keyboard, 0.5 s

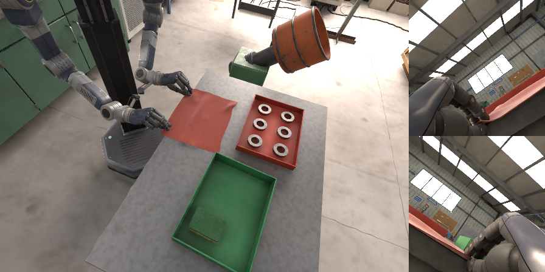R -101 651 493, 82 47 -33, 43 -89 -17, 0, tips 15 38 126, 25 51 126, 6 51 127, -10 40 59, -21 40 54. L -23 652 691, 82 47 -33, -44 88 17, 0, tips 14 -37 125, 25 -49 125, 7 -50 126, -10 -40 60, -21 -40 54. Camera 1511, 6 82 57, 100 -7 0

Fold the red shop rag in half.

R> a9 r4 w2 ring -1 1 -3 little 0 1 -3 L> a7 r3 w4 ring 0 -1 -2 little -1 -2 -2
